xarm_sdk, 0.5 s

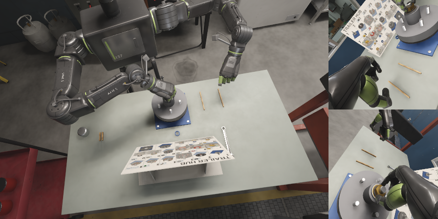R 326 119 1040, 0 1 -100, 41 91 1, 14, tips 16 27 124, 15 68 125, 7 44 69, -10 40 61, -21 40 55. L 321 407 1015, 0 1 -100, -76 65 0, 27, tips 16 -18 107, 16 -76 108, 7 -43 74, -10 -40 66, -21 -39 60. Base. Camera 714 66 1761, -41 2 -91, 29 95 -11
right.set_servo_cartesian([325.9, 119.1, 1039.9, 179.3, -0.3, 155.7])
right.set_gripper_position(122)
right.move_thumb(15.9, 27.1, 123.8)
right.move_index(14.9, 67.8, 125.2)
right.move_middle(6.7, 44.0, 68.6)
right.move_ring(-9.6, 40.0, 60.9)
right.move_little(-20.8, 39.7, 55.2)
left.set_servo_cartesian([320.9, 406.8, 1014.7, 179.9, 0.3, -130.2])
left.set_gripper_position(241)
left.move_thumb(15.7, -17.7, 106.8)
left.move_index(16.2, -76.3, 107.6)
left.move_middle(6.5, -43.4, 73.8)
left.move_ring(-9.8, -40.3, 65.7)
left.move_little(-21.4, -39.3, 60.0)
base.move(0.0, 0.0, 0.0)

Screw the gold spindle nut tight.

right.set_servo_cartesian([325.6, 120.2, 1040.7, 180.0, -1.2, 109.6])
right.set_gripper_position(1)
right.move_thumb(15.7, 30.0, 122.9)
right.move_index(16.2, 64.9, 124.3)
right.move_middle(6.8, 44.0, 66.7)
right.move_ring(-9.5, 40.1, 59.3)
right.move_little(-21.3, 39.9, 54.1)
left.set_servo_cartesian([320.4, 407.5, 1014.7, 179.9, 0.4, -130.2])
left.set_gripper_position(246)
left.move_thumb(15.6, -17.3, 107.1)
left.move_index(16.4, -76.8, 107.6)
left.move_middle(6.5, -43.5, 73.1)
left.move_ring(-9.8, -40.3, 65.8)
left.move_little(-21.2, -39.5, 59.6)
base.move(0.0, -0.1, 0.0)
